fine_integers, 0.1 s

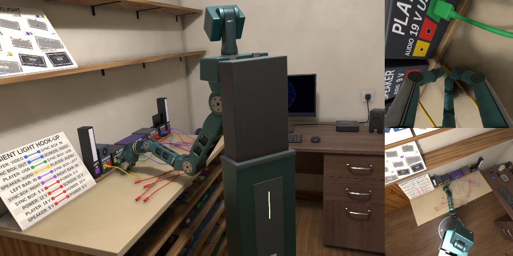R 619 345 835, 45 40 -80, -59 -54 -60, 9, tips 0 -19 153, 9 5 149, -8 5 149. Base. Camera -993 588 1426, 90 -37 -25, -40 -91 -9
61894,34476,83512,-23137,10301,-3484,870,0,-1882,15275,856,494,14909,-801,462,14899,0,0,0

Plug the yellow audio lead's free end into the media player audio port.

61694,34150,84251,-23135,10300,-3485,0,0,-1882,15277,236,183,14519,-114,45,14426,6,1,-2
